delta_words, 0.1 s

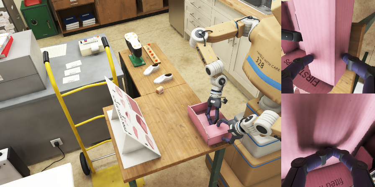R 281 1012 845, -21 83 -52, 43 -40 -81, 0, tips 0 2 142, 0 10 147. L 307 965 742, -33 80 51, 24 59 -77, 53, tips 0 34 146, 0 -35 146. Base. Camera 1026, -7 67 74, 99 10 0

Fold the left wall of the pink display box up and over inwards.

R right 1 down 7 away 2 tipaway 1t500518488i500459472 L down 9 away 3 tipnear 9 tipright 2 open 1t500500499i500499500 B500500500
